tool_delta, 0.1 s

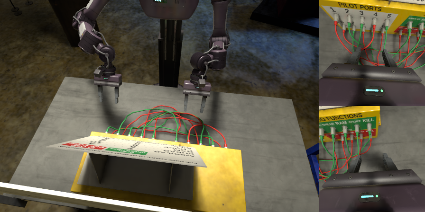R -242 739 515, -8 83 -56, -99 0 14, 60. L 140 738 461, -8 83 -56, -99 0 14, 60. Base. Camera 956, -1 84 54, 100 1 0

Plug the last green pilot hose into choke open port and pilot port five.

R499500498500500500500 L499500499
